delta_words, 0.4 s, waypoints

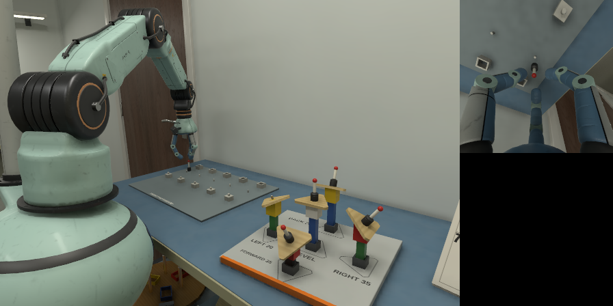R -182 276 1154, 0 100 -1, -68 0 73, 32, tips 0 -25 146, 21 12 147, -21 12 146. Base. Camera 348, -1 23 97, 100 4 0

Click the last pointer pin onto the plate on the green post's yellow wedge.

R right 3 down 39 tipaway 0 open 1t500500500i501500500m500500500
